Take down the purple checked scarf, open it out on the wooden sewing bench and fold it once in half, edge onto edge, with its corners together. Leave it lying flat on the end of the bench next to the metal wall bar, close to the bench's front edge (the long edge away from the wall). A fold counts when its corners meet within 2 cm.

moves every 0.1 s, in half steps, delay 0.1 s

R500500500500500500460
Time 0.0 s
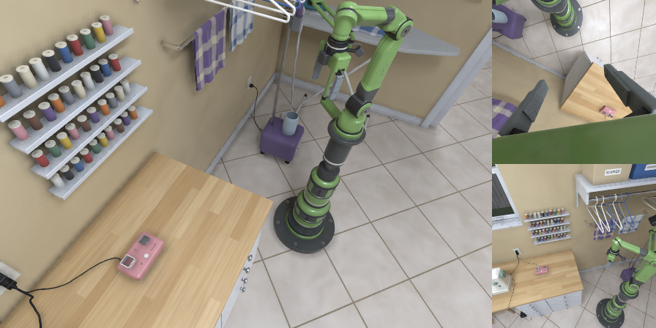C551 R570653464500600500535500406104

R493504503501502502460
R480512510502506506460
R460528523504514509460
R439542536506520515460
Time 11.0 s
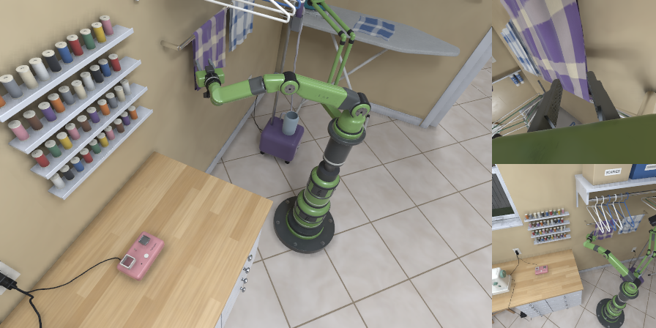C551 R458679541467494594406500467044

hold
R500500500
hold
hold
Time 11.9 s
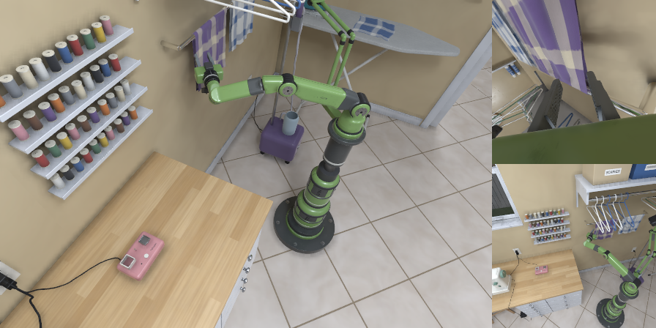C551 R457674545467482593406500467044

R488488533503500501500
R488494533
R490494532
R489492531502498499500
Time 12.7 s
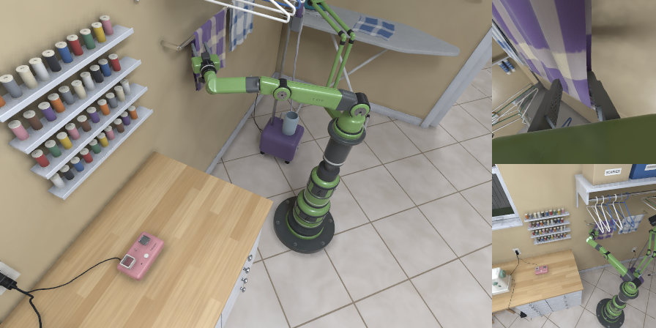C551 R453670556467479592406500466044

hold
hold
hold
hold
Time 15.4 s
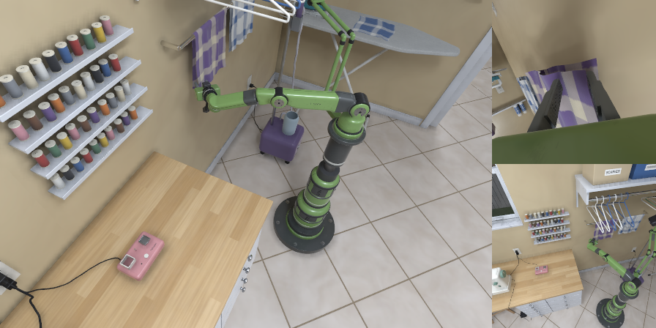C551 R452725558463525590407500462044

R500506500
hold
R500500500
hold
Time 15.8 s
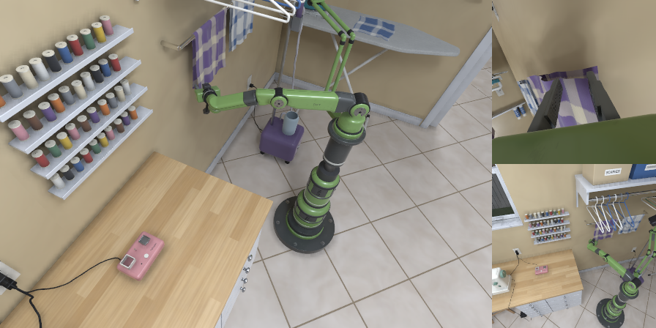C551 R452726558463526589408500462044

R500500500500500500460
R499500503500500500460
R498502505500500500460
R498502505500500500463
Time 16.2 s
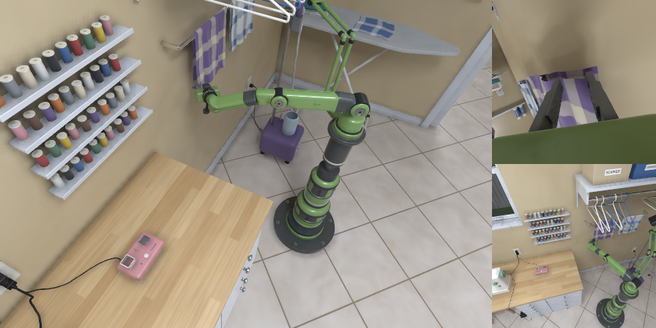C551 R452726558463526589408500462030

hold
hold
hold
hold
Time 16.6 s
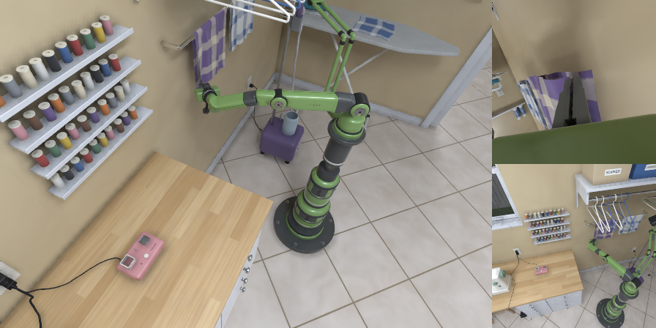C551 R452727559463526589408500462002

hold
hold
hold
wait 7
R504496488500500496500
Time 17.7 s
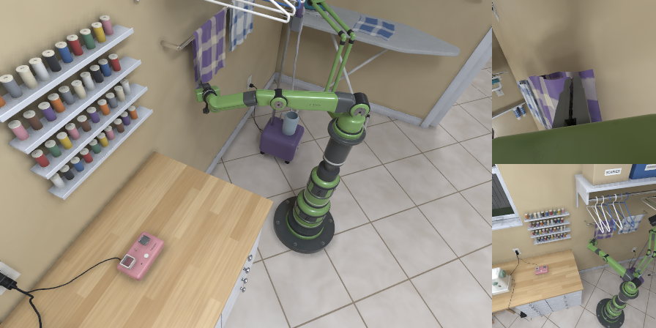C551 R452727559463526589408500462002

R509490470498498490500
R516480439497496482500
R524474416496496476500
R530470401496496469500
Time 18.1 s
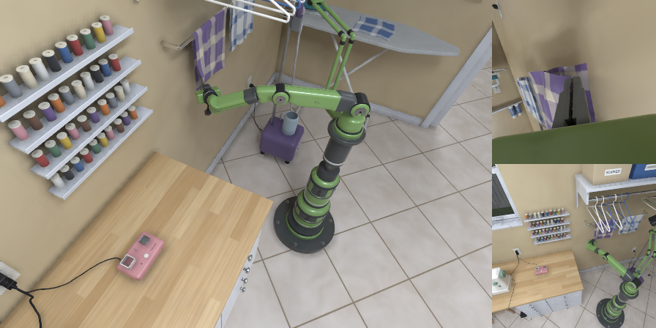C551 R454723548464531588409510459002

R533468393495496467500
R535466390494496466500
R533468391494494466500
R531466396498492468500
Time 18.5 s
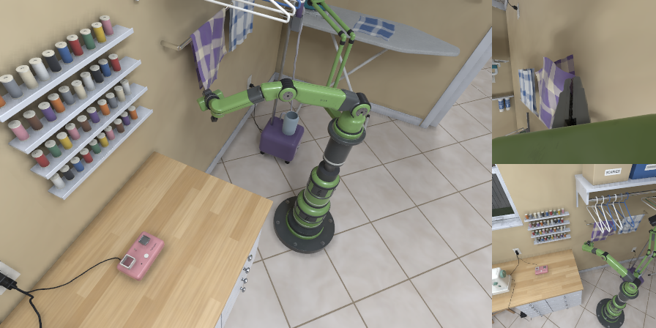C551 R461716526470542585415529456002

R528466402502488469500
R528464410509482470500
R525462418513476473500
R522460424515474474500
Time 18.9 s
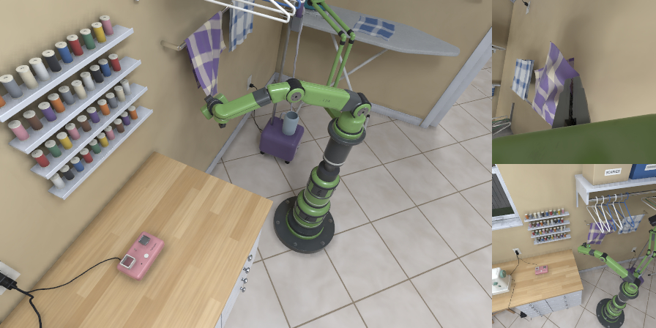C551 R467709507468544584429547448002

R521460426515474474500
R521462426515472474500
R522462424516472476500
R522462424516472476500
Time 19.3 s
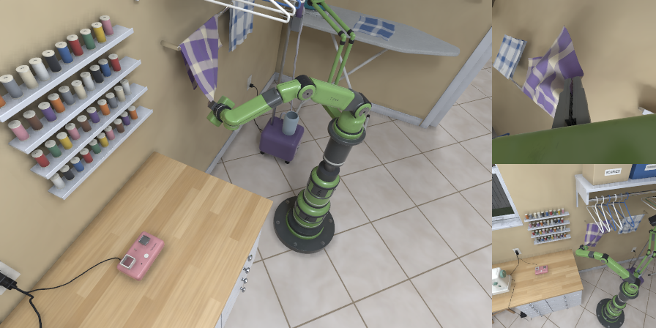C551 R471701492460542581450564442002

R523460425516472476500
R521460426515472474500
R520462424515472474500
R520462424515472474500
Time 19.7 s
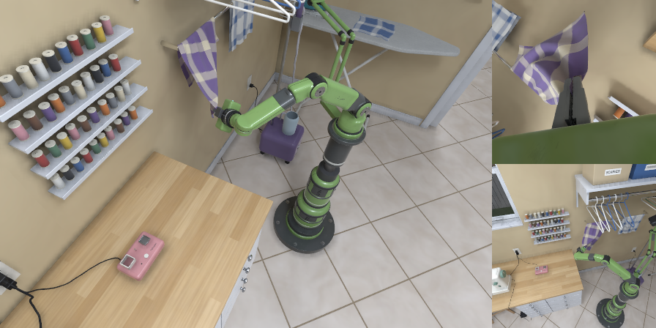C551 R476693476451541577474578442002

R521462426516472476500
R523462425516472476500
R522462428519472477500
R519460436521474478500
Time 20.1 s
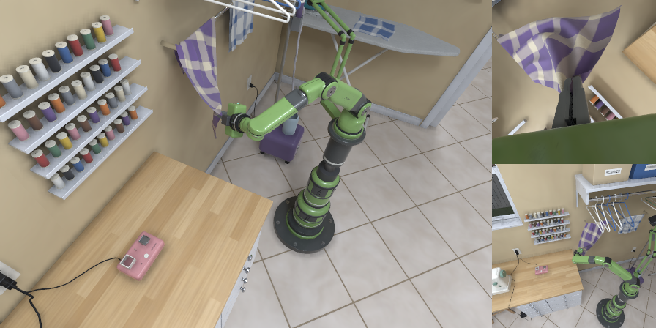C551 R480685461443541571499586449002

R514458446525476481500
R511456454528478484500
R509456459533480486500
R509456464534480488500
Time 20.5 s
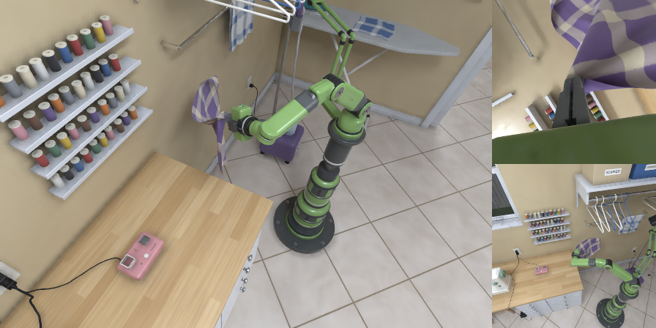C551 R483676452437535569516593468002

R509456464534480488500
R507454465535480490500
R507456465535480490500
R509456464534482488500
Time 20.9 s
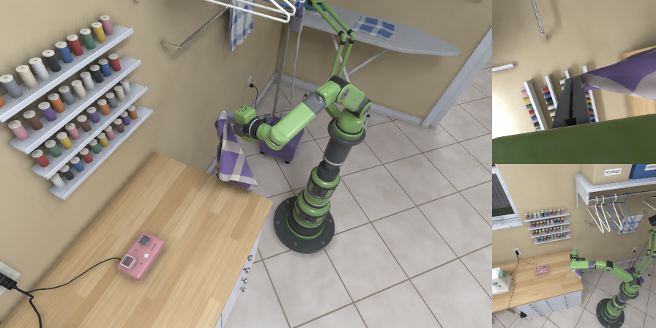C551 R485667444429523567527596494002

R509456464534482488500
R509456464534480488500
R508456462535480490500
R508456462535480490500
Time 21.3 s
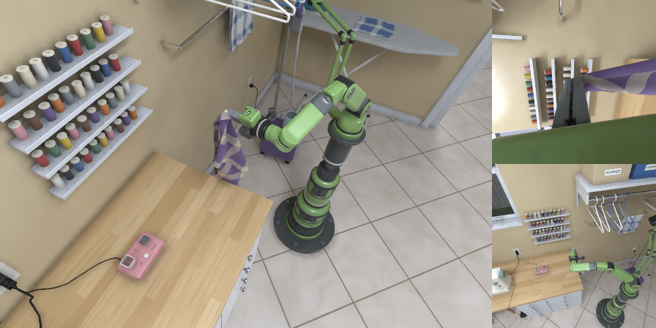C551 R487658437422514561533592521002

R506456463534480488500
R509456464534480488500
R509456464534480488500
R508456462535480490500
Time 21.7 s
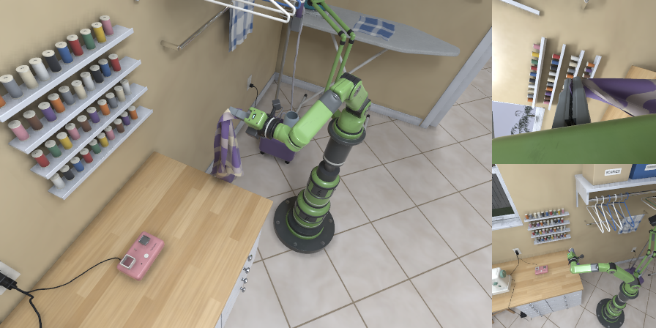C551 R488649429415507552536581547002

R508456462534480488500
R508456462534480488500
R510458461534480488500
R508458462535480490500
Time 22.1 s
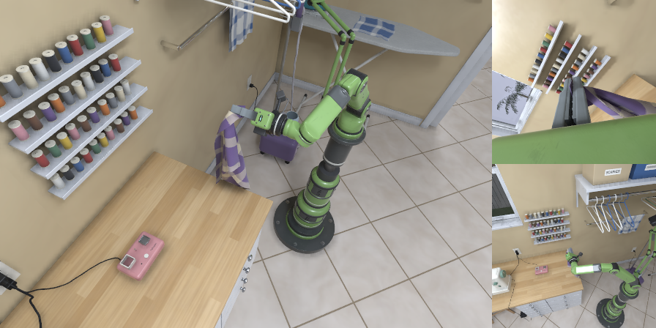C551 R490641421409503541534563570002

R508458462535480490500
R508458462534480488500
R510456461534480488500
R510458461534480488500
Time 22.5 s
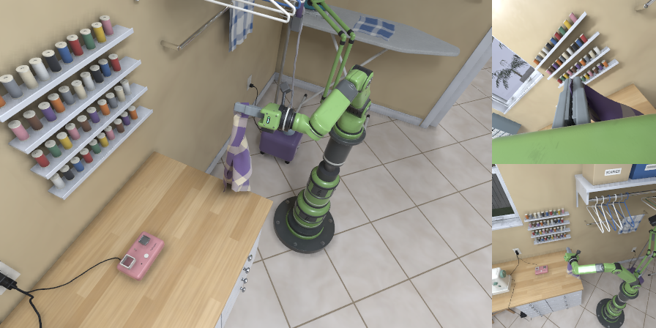C551 R492632414404502529527542587002

R510458461532480489500
R510458461534480488500
R510458461535480490500
R508460462533482491500
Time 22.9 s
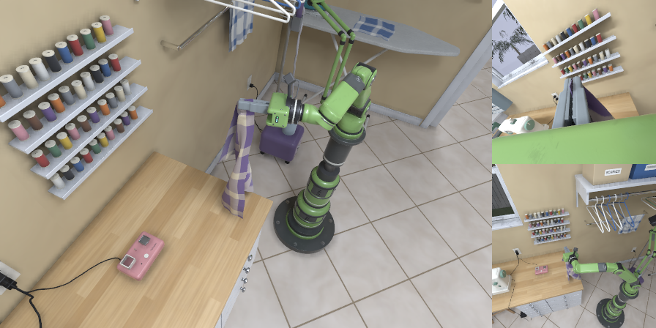C551 R494623406401505516517518597002

R508466466528484490500
R505474476523486493500
R504482483516490496500
hold
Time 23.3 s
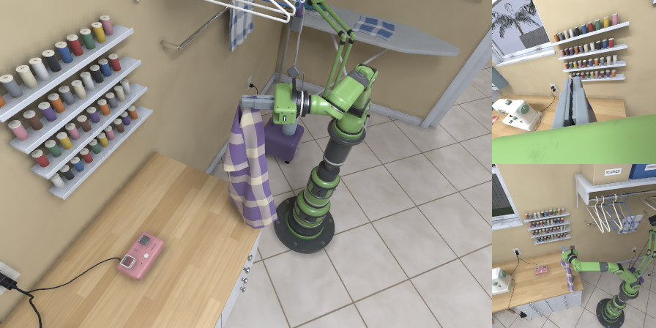C551 R495618401401508508508501600002

hold
R500500500
R500500500502500499500
hold
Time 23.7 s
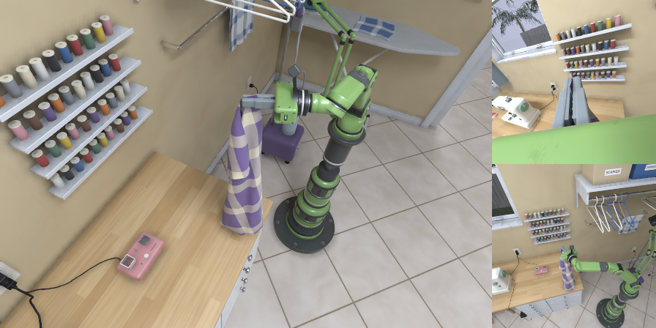C551 R495617400401508508508500600002

hold
hold
hold
hold
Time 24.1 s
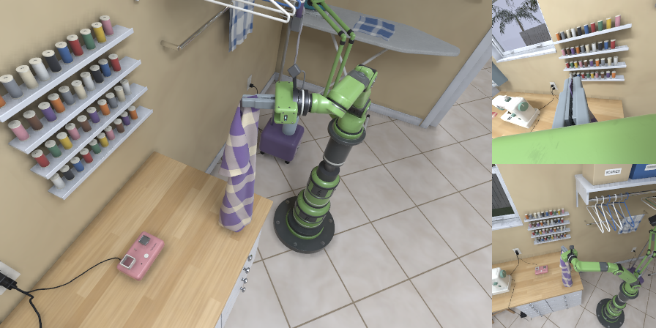C551 R495618400401509508508500600002

hold
hold
hold
hold
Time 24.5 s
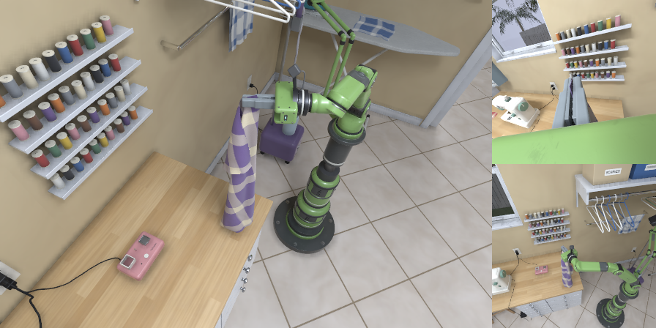C551 R495618400401509508508500600002

hold
hold
hold
hold
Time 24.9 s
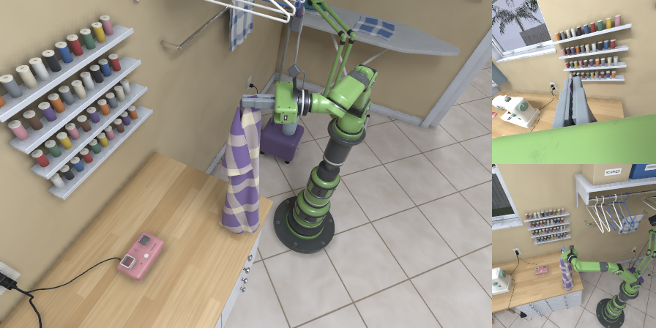C551 R495618400401509508508500600002

hold
hold
hold
hold
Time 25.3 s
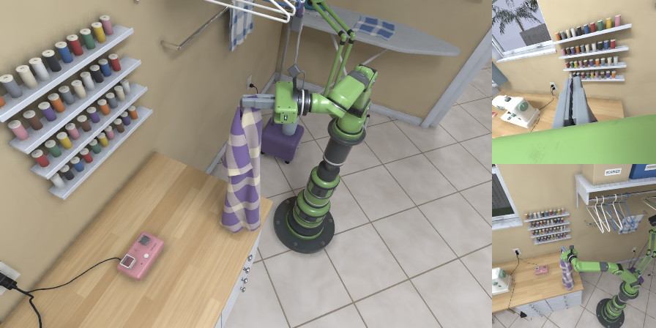C551 R495618400401509508508500600002

hold
hold
hold
hold
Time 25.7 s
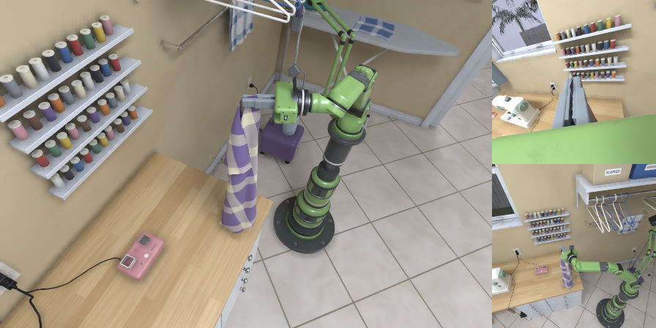C551 R495618400401509508508500600002

hold
hold
hold
hold
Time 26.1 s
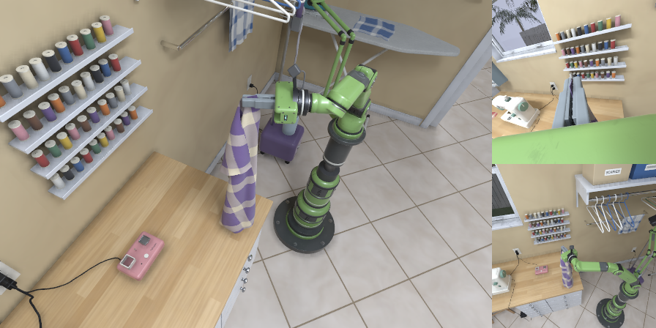C551 R495618400401509508508500600002

hold
hold
hold
hold
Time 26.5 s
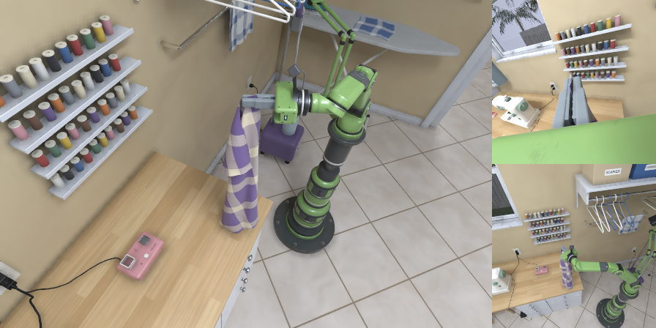C551 R495618400401509508508500600002

hold
hold
hold
hold
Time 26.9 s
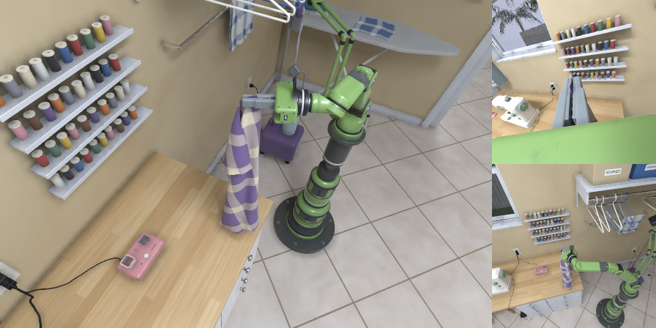C551 R495618400401509508508500600002

hold
hold
hold
hold
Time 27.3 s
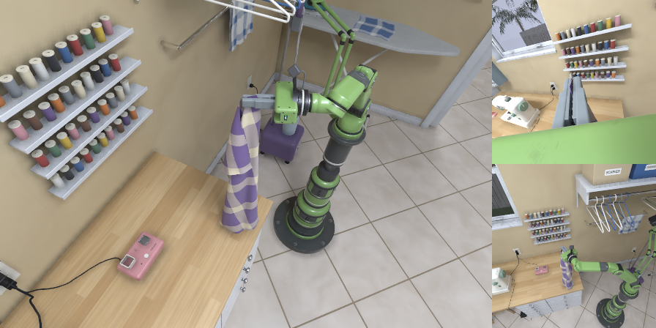C551 R495618400401509508508500600002

hold
hold
hold
hold
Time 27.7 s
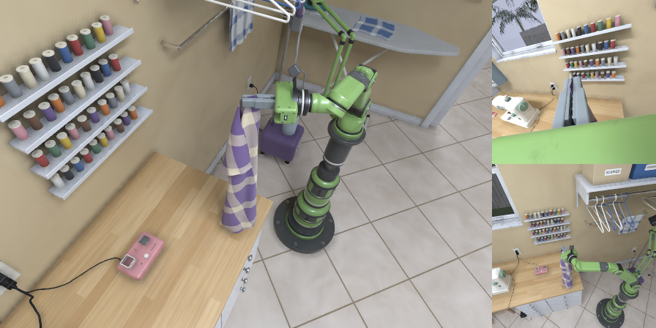C551 R495618400401509508508500600002

hold
hold
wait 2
R490498508
R477496518501498502500
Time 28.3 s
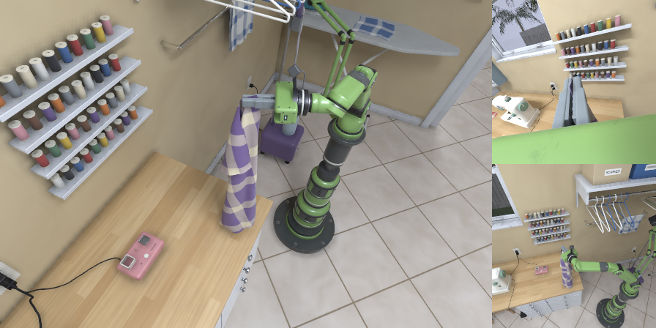C551 R495618400401509508508500600002

R456494536499496503500
R440492549500496504500
R426488561500496504500
R419488566500494506500
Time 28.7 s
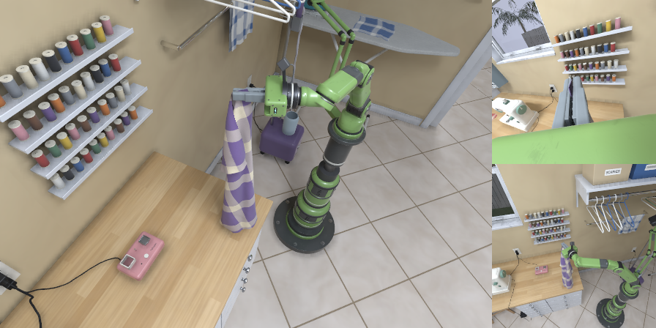C551 R485616408400507506506500600002

R416486569500494506500
R416488568500494506500
R417488567500494506500
R419490566500494506500
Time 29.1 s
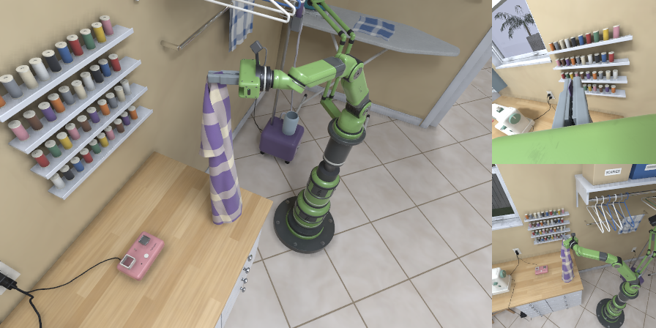C551 R468614422400503502502500600002

R424492562499494509500
R431494557501494513500
R435498553500492515500
R438500550501492517500
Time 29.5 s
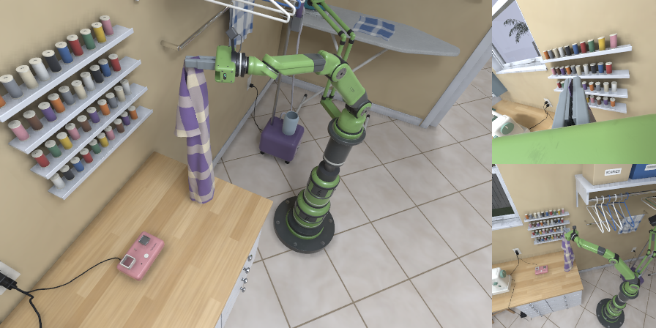C551 R453612434400496498497500600002

R442502548499494518500
R443502545498494516500
R447502544499494513500
R452502540500496511500
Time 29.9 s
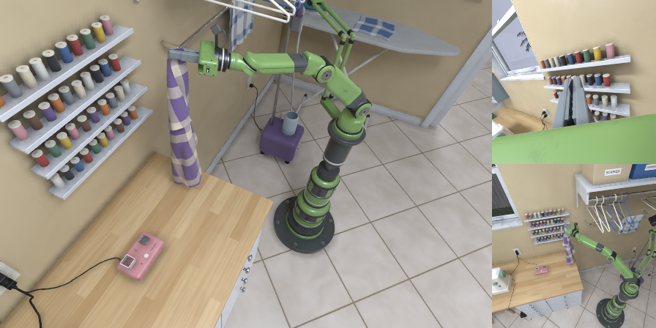C551 R441613444401484493493501600002

R465500530499498509500
R475500519
R489498509500498504500
hold
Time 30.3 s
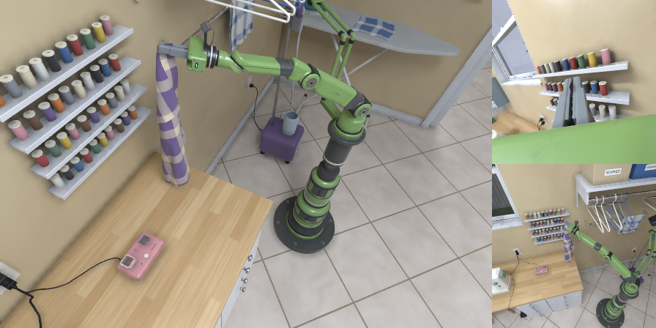C551 R435613449403479491491500600002

R500498500500500500500
hold
hold
hold
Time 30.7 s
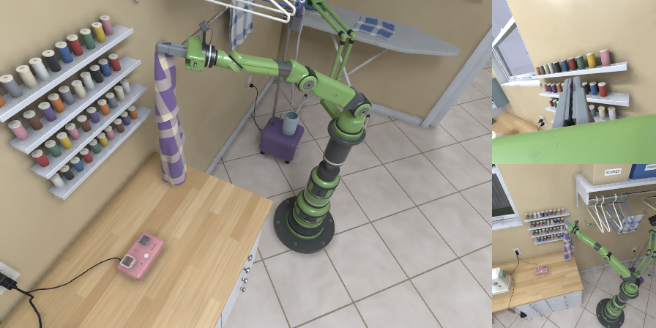C551 R434613450403479491491500600002

hold
hold
hold
hold
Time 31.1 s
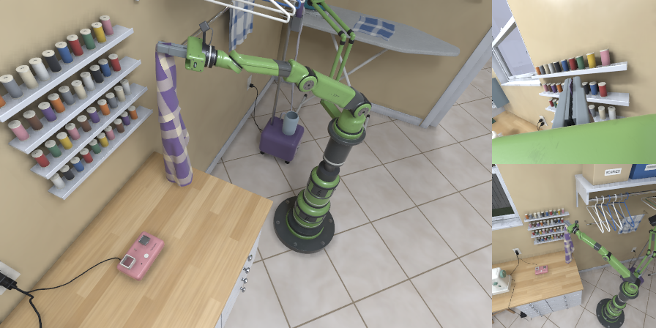C551 R434613450403479491491500600002

hold
hold
hold
hold
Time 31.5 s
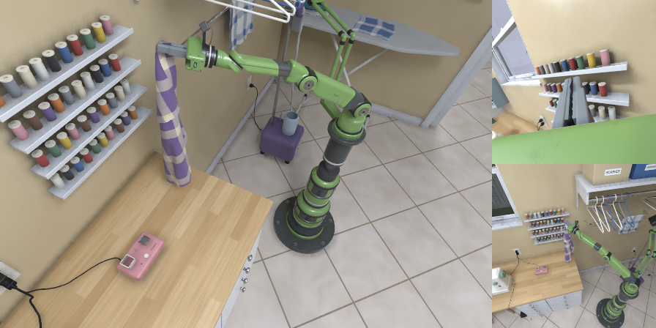C551 R434613450403479491491500600002

hold
hold
hold
hold
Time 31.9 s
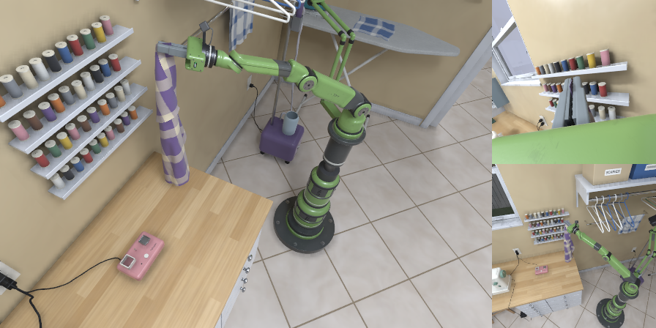C551 R434613450403479491491500600002

hold
hold
hold
hold
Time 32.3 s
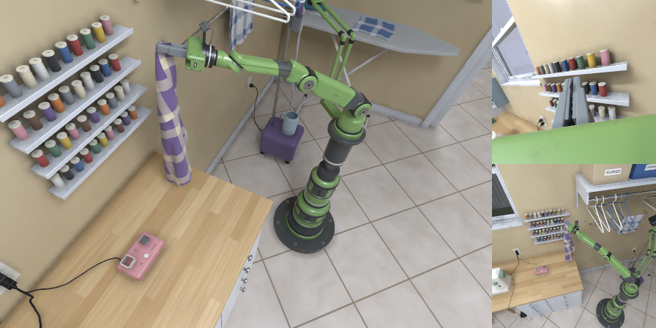C551 R434613450403479491491500600002

hold
hold
hold
hold
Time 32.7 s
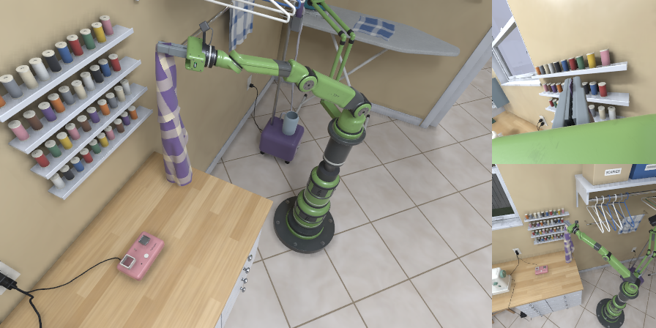C551 R434613450403479491491500600002

hold
hold
hold
hold
